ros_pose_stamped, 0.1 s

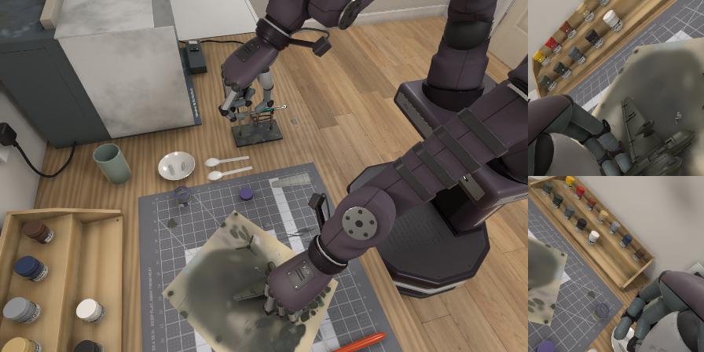R 725 -1 209, 1 1 -100, 96 29 1, 9, tips 16 24 122, 16 61 123, 6 35 80, -9 33 70, -22 32 63. L 728 314 29, -2 11 -99, -99 -17 0, 5, tips 15 -32 141, 21 -52 141, 3 -51 141, -9 -32 70, -22 -32 63. Camera 827 453 634, -17 -57 -80, -97 26 2
right_pose: {position: {x: 0.7249, y: -0.0009, z: 0.2090}, orientation: {x: 0.596, y: 0.803, z: 0.007, w: 0.003}}
right_gripper: {position: 0.0092}
right_thumb: {thumb_x: 0.0160, thumb_y: 0.0236, thumb_z: 0.1217}
right_index: {index_x: 0.0158, index_y: 0.0610, index_z: 0.1225}
right_middle: {middle_x: 0.0065, middle_y: 0.0348, middle_z: 0.0797}
right_ring: {ring_x: -0.0091, ring_y: 0.0326, ring_z: 0.0704}
right_little: {little_x: -0.0219, little_y: 0.0318, little_z: 0.0625}
left_pose: {position: {x: 0.7279, y: 0.3140, z: 0.0290}, orientation: {x: -0.764, y: 0.643, z: 0.043, w: 0.034}}
left_gripper: {position: 0.0047}
left_thumb: {thumb_x: 0.0155, thumb_y: -0.0318, thumb_z: 0.1408}
left_index: {index_x: 0.0214, index_y: -0.0522, index_z: 0.1410}
left_middle: {middle_x: 0.0035, middle_y: -0.0507, middle_z: 0.1406}
left_ring: {ring_x: -0.0087, ring_y: -0.0322, ring_z: 0.0702}
left_little: {little_x: -0.0221, little_y: -0.0317, little_z: 0.0632}

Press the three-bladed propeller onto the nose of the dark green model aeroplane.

right_pose: {position: {x: 0.7249, y: -0.0008, z: 0.2090}, orientation: {x: 0.596, y: 0.803, z: 0.006, w: 0.003}}
right_gripper: {position: 0.0095}
right_thumb: {thumb_x: 0.0156, thumb_y: 0.0237, thumb_z: 0.1218}
right_index: {index_x: 0.0154, index_y: 0.0609, index_z: 0.1225}
right_middle: {middle_x: 0.0064, middle_y: 0.0345, middle_z: 0.0799}
right_ring: {ring_x: -0.0091, ring_y: 0.0326, ring_z: 0.0705}
right_little: {little_x: -0.0219, little_y: 0.0318, little_z: 0.0626}
left_pose: {position: {x: 0.7266, y: 0.3152, z: 0.0499}, orientation: {x: -0.761, y: 0.647, z: 0.032, w: 0.027}}
left_gripper: {position: 0.0000}
left_thumb: {thumb_x: 0.0152, thumb_y: -0.0423, thumb_z: 0.1382}
left_index: {index_x: 0.0207, index_y: -0.0456, index_z: 0.1383}
left_middle: {middle_x: 0.0038, middle_y: -0.0468, middle_z: 0.1385}
left_ring: {ring_x: -0.0087, ring_y: -0.0322, ring_z: 0.0706}
left_little: {little_x: -0.0219, little_y: -0.0319, little_z: 0.0628}
